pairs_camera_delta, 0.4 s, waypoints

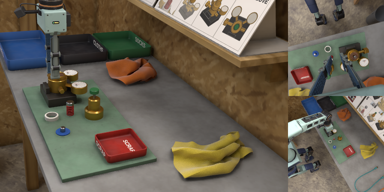R -265 -79 1150, -7 89 45, -44 -43 79, 33. Camera 609, 7 -89 -44

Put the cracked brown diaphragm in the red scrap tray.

position x=-5 y=-34 z=+77 rotation rx=+0.0 ry=-0.1 rz=+0.1 grip=-8
